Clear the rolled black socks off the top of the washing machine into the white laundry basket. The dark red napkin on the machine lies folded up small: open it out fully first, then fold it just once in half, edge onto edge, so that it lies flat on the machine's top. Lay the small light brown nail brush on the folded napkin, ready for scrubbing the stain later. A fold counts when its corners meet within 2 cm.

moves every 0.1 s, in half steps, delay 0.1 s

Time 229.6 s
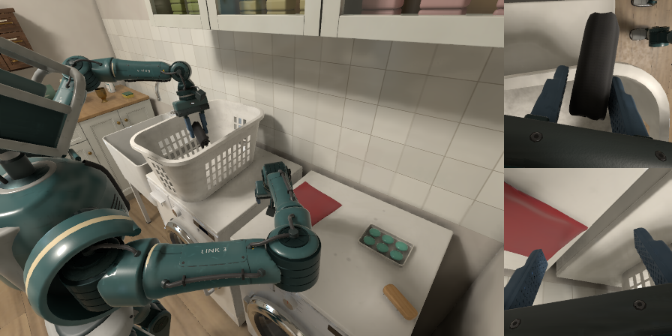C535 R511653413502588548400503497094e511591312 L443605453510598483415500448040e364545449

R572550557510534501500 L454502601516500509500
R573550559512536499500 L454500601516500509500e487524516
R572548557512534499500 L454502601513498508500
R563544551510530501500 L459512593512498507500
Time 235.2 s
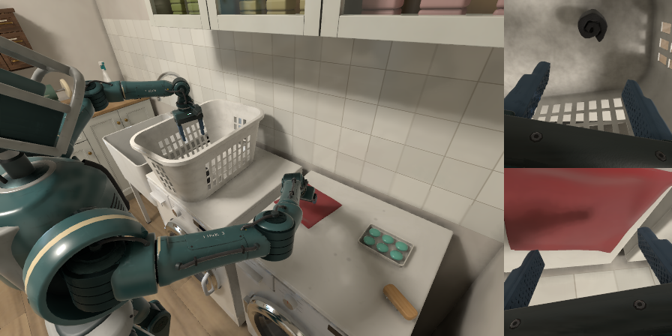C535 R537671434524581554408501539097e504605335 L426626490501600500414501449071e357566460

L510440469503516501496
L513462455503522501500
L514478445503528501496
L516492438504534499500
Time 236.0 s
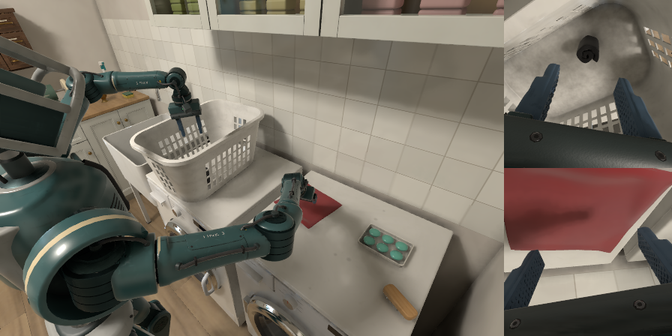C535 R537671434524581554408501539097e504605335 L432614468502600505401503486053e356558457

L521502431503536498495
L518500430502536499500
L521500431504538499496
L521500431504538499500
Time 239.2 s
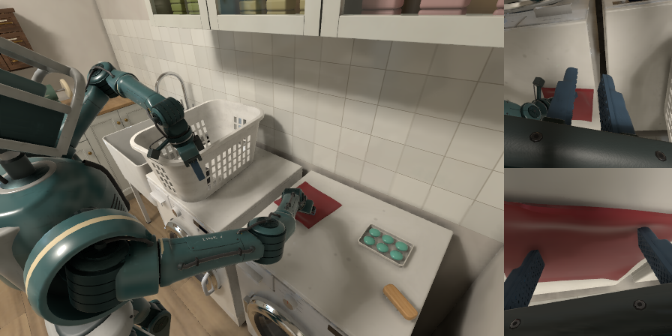C535 R537687434524581554408501540097e500614339 L452614401516598508455500589023e386550443

R500504500500500500497
hold
R500502500501500502490
hold
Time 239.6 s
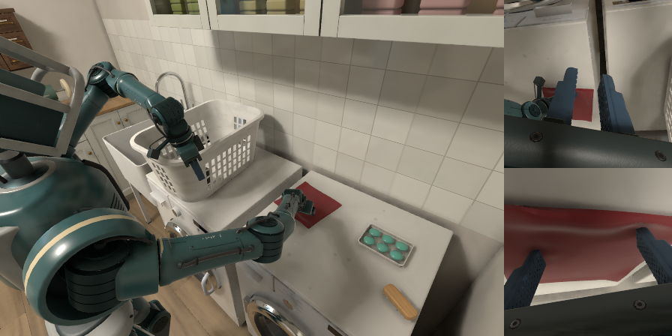C535 R537688434524581554408501540090e499614340 L452614401516598508455500589023e386550443

R497502499498500501510
hold
hold
R502502499
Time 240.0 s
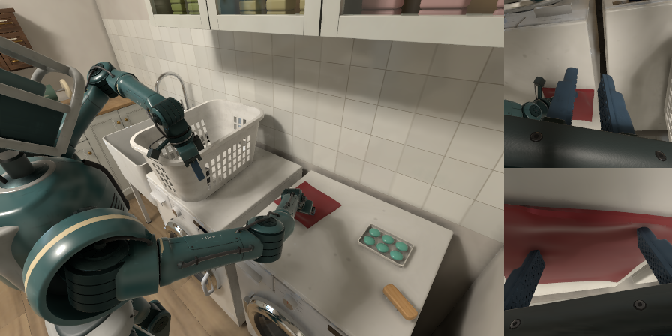C535 R537688434524581554408501540096e499614340 L452614401516598508455500589023e386550443

hold
hold
hold
R500506500
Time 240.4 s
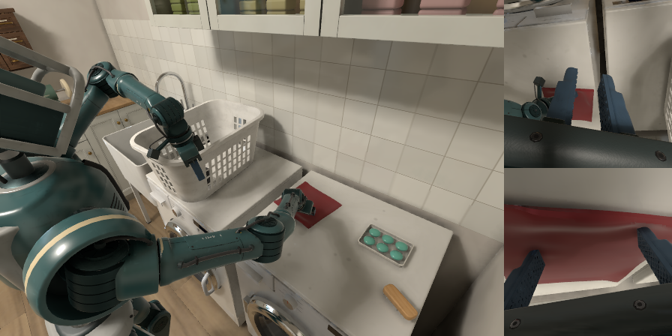C535 R537688434524581554408501540096e499614340 L452614401516598508455500589023e386550443

R500510500
R500500500500500500500
hold
hold
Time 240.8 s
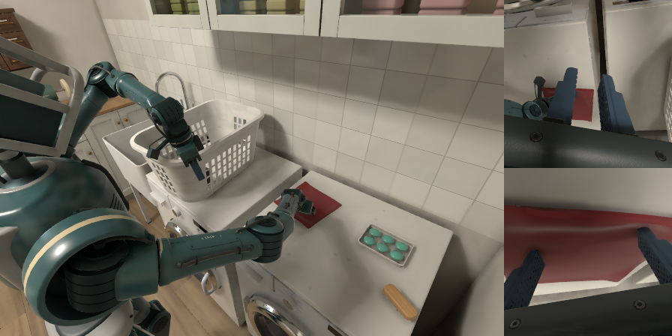C535 R537688434524581553408501540096e499614340 L452614401516598508455500589023e386550443

hold
hold
hold
R500502500501500502500
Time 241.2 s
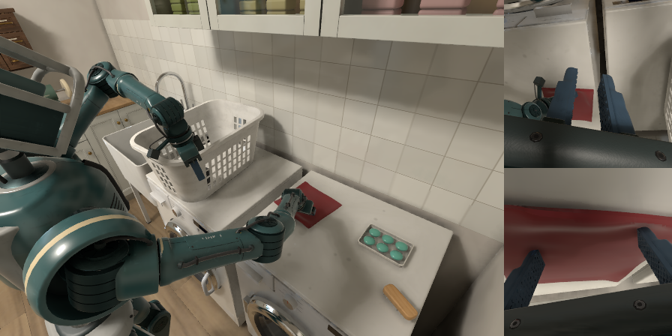C535 R537688434524581554408501540096e499614340 L452614401516598508455500589023e386550443

R499504498
hold
hold
hold
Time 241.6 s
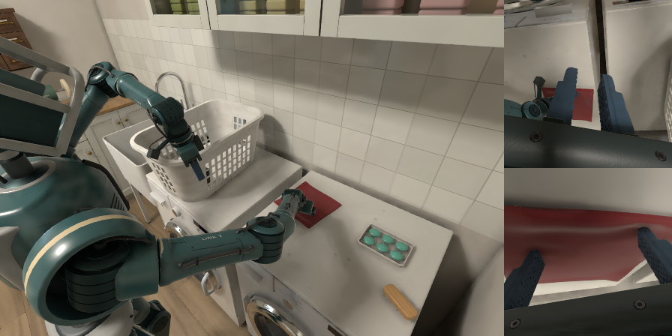C535 R537688434524581554408501540096e499614340 L452614401516598508455500589023e386550443

R494506494495500503500
R488506489492502506500
R481508482484502508500
R473512475479506512500
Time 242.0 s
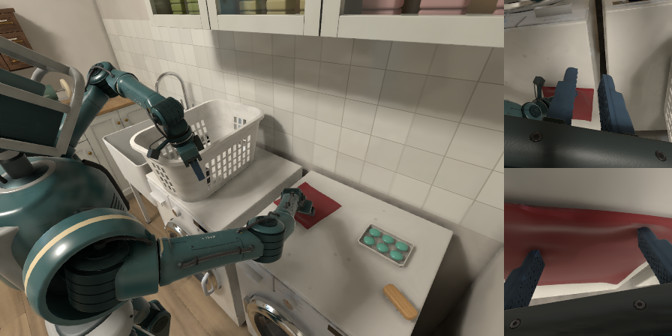C535 R536688433523583551408501540096e499614340 L452614401516598508455500589023e386550443

R466516467476512514500
R462518461474518515500
R462520458477524516500
R465522459481530515500
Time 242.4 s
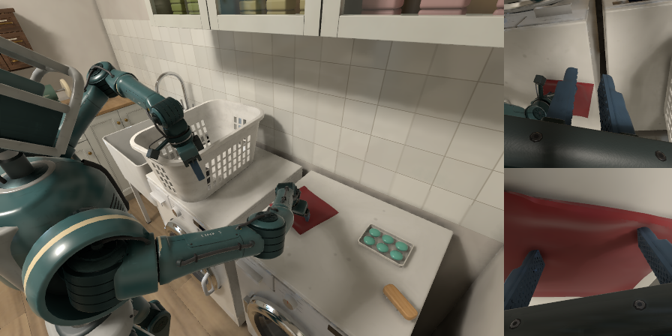C535 R530688427521591535413502548097e500611340 L452614401516598508455500589023e386550443

R466522460486534514500
R463522462487538513500
R461522464488538515500
R460522466490538517500
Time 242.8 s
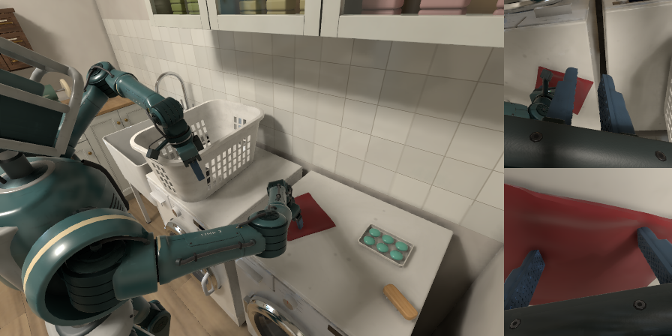C535 R524689420522595522427502568096e501609339 L452614401516598508455500589023e386550443

R460520469490538517500
R458520473491540516500
R457518476492538517500
R456516477494538516500
